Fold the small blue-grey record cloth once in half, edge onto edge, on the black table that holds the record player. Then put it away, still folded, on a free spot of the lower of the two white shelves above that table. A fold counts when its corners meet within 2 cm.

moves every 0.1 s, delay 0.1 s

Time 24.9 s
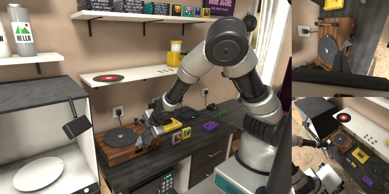C520 R498624452467580550544560433002e557501370

R508436541e560464552
R509433536e562470542
R510430532
R511428526502500501500
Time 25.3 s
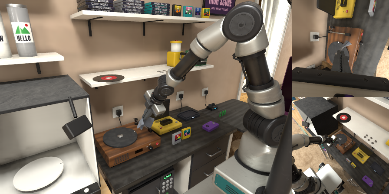C520 R500603464467580550544560433002e576490385

R512428522503500502500
R513429520503500502500
R513428519503500502500
R513428518504500502500
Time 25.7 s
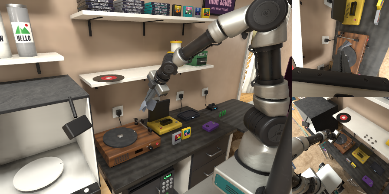C520 R504580471465578552543563435002e593486387

R513428518504500502500
R512429518504500502500
R510430523504501503500
R506432529504501503500
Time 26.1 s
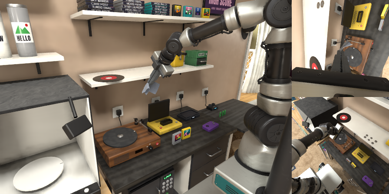C520 R508557477463575555542566438002e604484387

R498440539505501503500
R489450548505500503500
R479464557506500504500
R472477562506500504500
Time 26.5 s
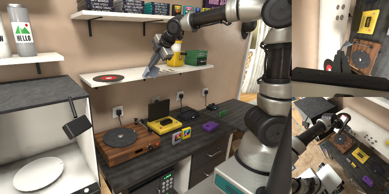C520 R506539490461571559539571441002e598485389

R467488565507500504500e437514519
R464496566507500504500
R462500566507500504500
R462502567506500504500
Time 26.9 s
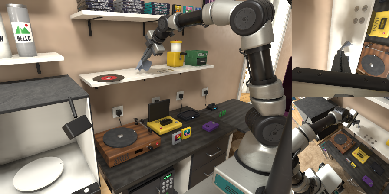C520 R495536511459565563536576446002e578490396

R463504565506500504500
R464505563506500504500
R471509551506500504500
R479515538505500504500
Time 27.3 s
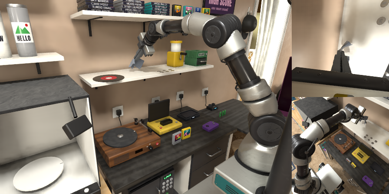C520 R484538531457560567534580450002e564501411

R492522517
R503525497503500503500
R512524482501500501500
R517520473
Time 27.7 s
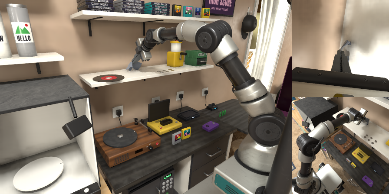C520 R483545534455557569531582453002e564501412

R519517470499500499500
R520516469498500499500
R520514470496500498500
R519513472494500496500e512489482
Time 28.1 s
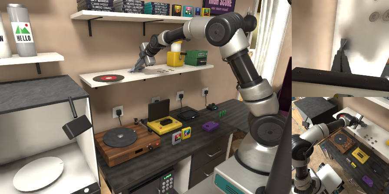C520 R489550524455558568532582452002e570495404

R516511476492500495500e508493487
R513509479491500494500
R511506483491500494500
R510504485491500494500
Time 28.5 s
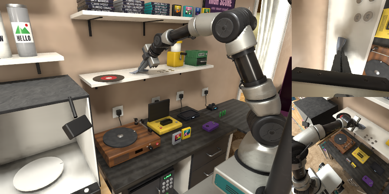C520 R494553517459566563536575445002e573493400

R509504487492500494500
R508504489492500495500
R505503492
R503502495497500498500
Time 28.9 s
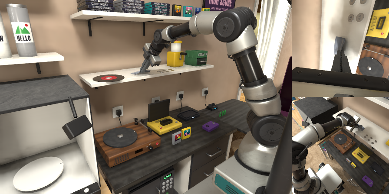C520 R496554513462573557540568439002e573493401

hold
hold
hold
R500499500
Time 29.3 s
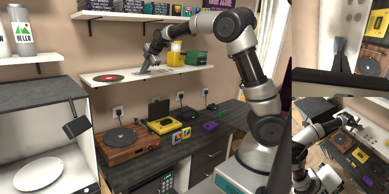C520 R497554512463574556541567438002e573493400

R500498500500500500517
R501497499
R502495497500500500517
R505495493
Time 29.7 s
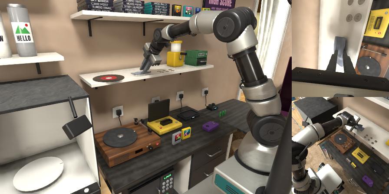C520 R497554512463574556541567438025e573493400

R507495489500500500506
R511493483
R515490478500500500519
R519484471
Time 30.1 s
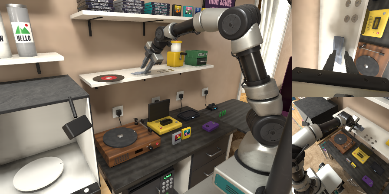C520 R500551508463574556541567438050e578490397

R523479466499500500530
R525473462
R525470463499500500538
R522472467
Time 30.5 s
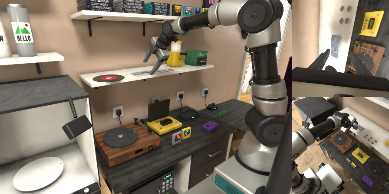C520 R507544496463574556540567438101e592486390

R518477474
R511485483
hold
hold
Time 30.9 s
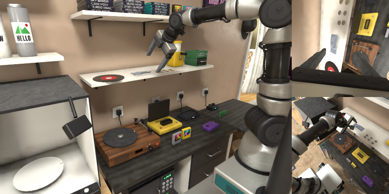C520 R512538489463574556541567438109e602485388

hold
hold
hold
hold
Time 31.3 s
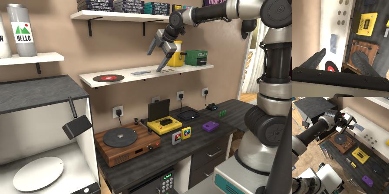C520 R512538489463574556541567438109e602485388

hold
hold
hold
hold
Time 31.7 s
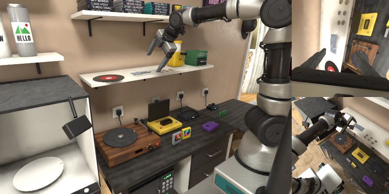C520 R512538489463574556541567438109e602485388

hold
hold
hold
hold
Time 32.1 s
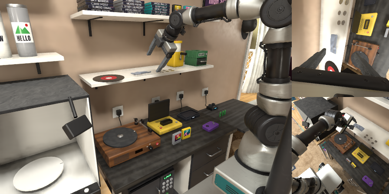C520 R512538489463574556541567438109e602485388

hold
hold
hold
hold
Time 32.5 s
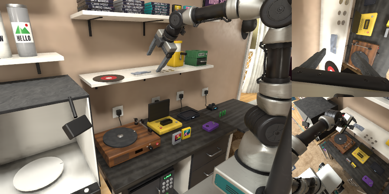C520 R512538489463574556541567438109e602485388

done
